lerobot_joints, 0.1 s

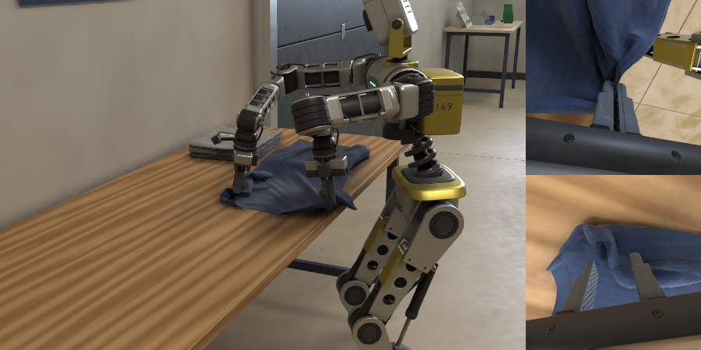R joints 86 15 -105 82 -104 75 69, 503 -52 844, 18 -10 -98, 3 -99 11, 40. L joints 88 25 -113 129 -99 75 -6, 239 80 840, -12 7 -99, -93 35 14, 3. Torso joints 402. Base. Camera 499 1877 1457, -4 -96 -29, -100 4 -1
{"right_j1.pos": 86.4, "right_j2.pos": 14.8, "right_j3.pos": -105.4, "right_j4.pos": 81.9, "right_j5.pos": -103.7, "right_j6.pos": 74.9, "right_j7.pos": 68.9, "right_grip.pos": 37, "left_j1.pos": 87.7, "left_j2.pos": 25.4, "left_j3.pos": -113.2, "left_j4.pos": 129.3, "left_j5.pos": -99.3, "left_j6.pos": 74.7, "left_j7.pos": -6.0, "left_grip.pos": 3, "t1.pos": 401.7, "forward.pos": 0.0, "left.pos": 0.0, "turn_left.pos": 0.0}

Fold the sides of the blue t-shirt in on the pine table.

{"right_j1.pos": 87.7, "right_j2.pos": 15.8, "right_j3.pos": -104.3, "right_j4.pos": 83.3, "right_j5.pos": -101.9, "right_j6.pos": 76.0, "right_j7.pos": 66.5, "right_grip.pos": 37, "left_j1.pos": 87.7, "left_j2.pos": 25.4, "left_j3.pos": -113.2, "left_j4.pos": 129.3, "left_j5.pos": -99.2, "left_j6.pos": 74.7, "left_j7.pos": -6.0, "left_grip.pos": 5, "t1.pos": 401.8, "forward.pos": 0.0, "left.pos": 0.0, "turn_left.pos": 0.0}
